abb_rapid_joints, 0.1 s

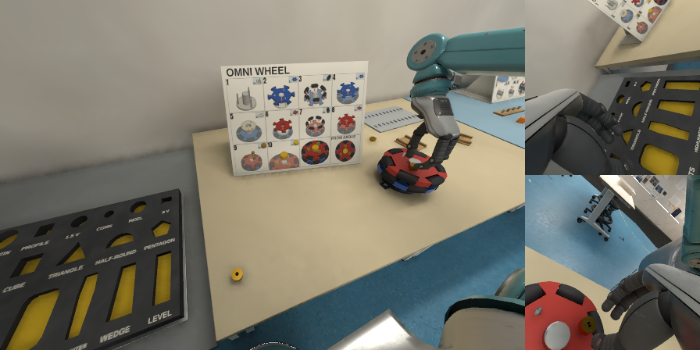R joints -12 118 12 81 133 -116 -157, 367 -507 112, -4 2 -100, -92 39 4, 29, tips 15 25 124, 24 68 125, 6 69 125. L joints -29 79 84 130 111 -88 1, 363 361 173, 0 0 -100, -82 58 0, 31, tips 15 -24 125, 24 -70 126, 6 -70 125. Torso joints 177. Base. Head -23 44. Camera 203 -31 382, 66 -27 -70, -38 -92 0
T_ROB_R: MoveAbsJ [-11.7,118.2,12.5,81.0,132.8,-115.5,-157.1], vmax, fine, tool0;
T_ROB_R: g_MoveTo 28.8;
T_ROB_R: Set_thumb [15.1,24.7,124.0];
T_ROB_R: Set_index [23.9,68.4,125.2];
T_ROB_R: Set_middle [6.2,68.6,125.1];
T_ROB_L: MoveAbsJ [-28.6,78.8,83.6,129.9,110.8,-88.3,0.7], vmax, fine, tool0;
T_ROB_L: g_MoveTo 31.3;
T_ROB_L: Set_thumb [15.0,-23.7,124.8];
T_ROB_L: Set_index [24.3,-69.9,125.8];
T_ROB_L: Set_middle [6.3,-70.1,125.0];
Set_torso [176.8];
Set_base [0.0,0.0,0.0];
Set_head [-22.5,44.3];

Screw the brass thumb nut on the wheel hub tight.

T_ROB_R: MoveAbsJ [-11.5,119.5,10.6,80.9,130.0,-115.1,-164.1], vmax, fine, tool0;
T_ROB_R: g_MoveTo 29.2;
T_ROB_R: Set_thumb [15.2,24.6,124.0];
T_ROB_R: Set_index [23.9,68.9,125.2];
T_ROB_R: Set_middle [6.2,68.5,125.1];
T_ROB_L: g_MoveTo 31.2;
T_ROB_L: Set_thumb [14.9,-23.8,124.8];
T_ROB_L: Set_middle [6.2,-69.2,124.9];
Set_base [0.0,0.1,0.0];
Set_head [-22.4,44.3];
